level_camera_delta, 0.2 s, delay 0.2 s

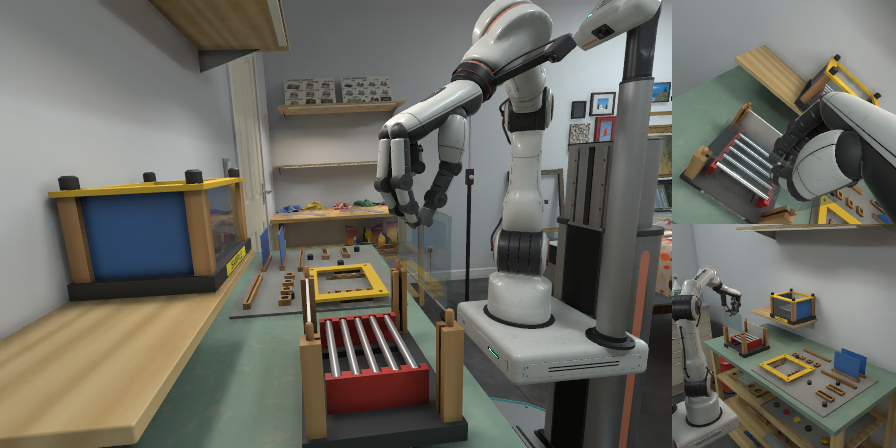R 115 76 476, -7 100 -1, -98 -8 -18, 0, tips 21 55 176, 33 76 178, 9 74 177, -15 61 79, -31 60 72. Base. Camera 342, -1 18 98, 100 5 0

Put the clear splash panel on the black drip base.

R500509500t500516494i499494498m499490495r500501500l501500500 B500500500
